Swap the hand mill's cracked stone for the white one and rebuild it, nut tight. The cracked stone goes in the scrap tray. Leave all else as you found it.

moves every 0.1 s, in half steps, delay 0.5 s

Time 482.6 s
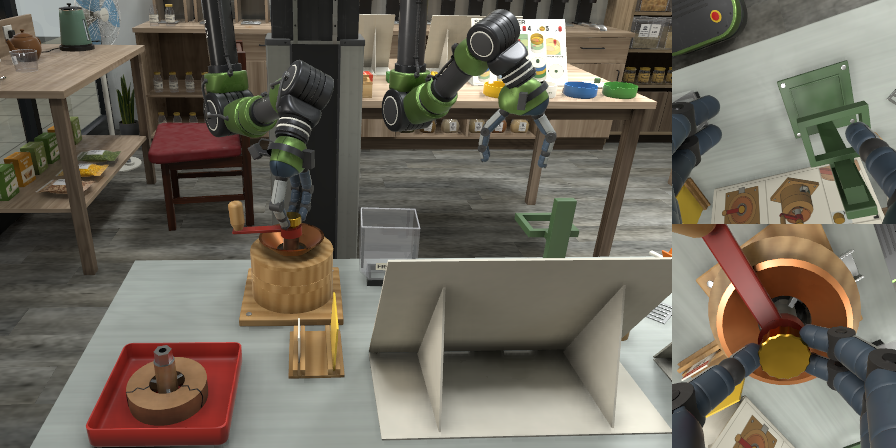C525 R479606489501600500542499591025t500477644i512520646m488520646e439579572 L587586519499600500594501466092t500555646i512446647m488446647e542580589

R501496503499524502500
R500496504499524502500
R500496504500524500500t500527488m500478491
R500496504500524500500
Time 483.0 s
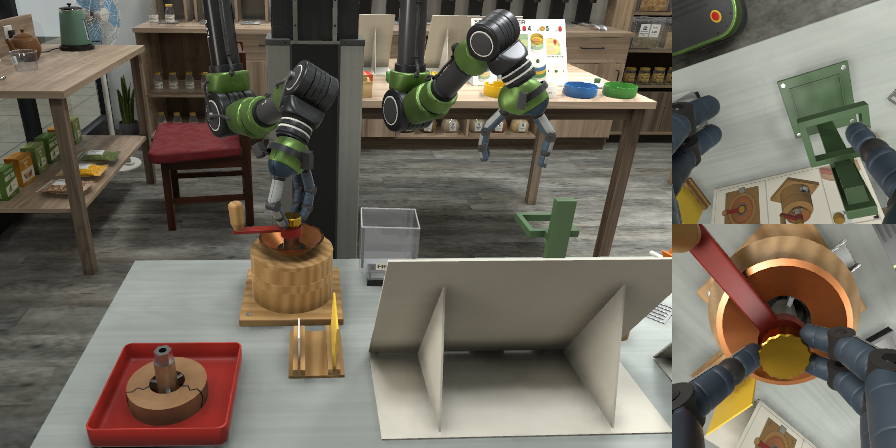C525 R479606489501600501554499584025t500477644i512520646m488520646e440579570 L587586519499600500594501466092t500555646i512446647m488446647e542580589

R501496503500524500500
R501496503500524500500
R500496504500524500500
R500496504500522500500
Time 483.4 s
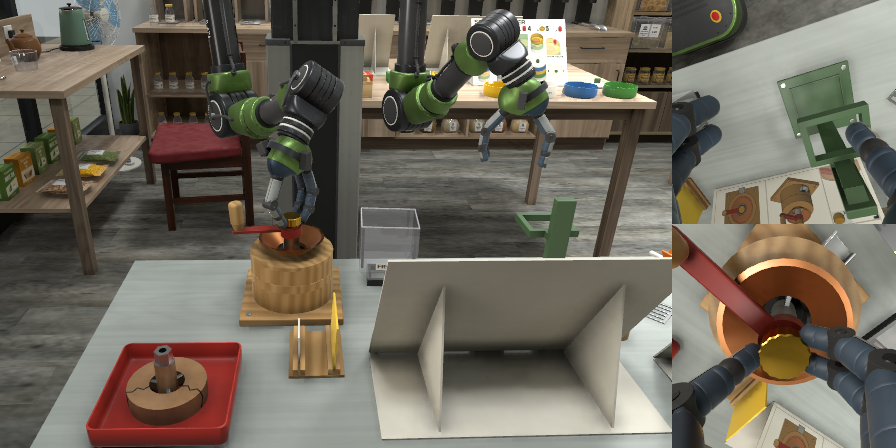C525 R479606489500600500565500576025t500477644i512519646m488520646e442579568 L587586519499600500594501466092t500555646i512446647m488446647e542580589

R500496504500520500500
hold
hold
hold
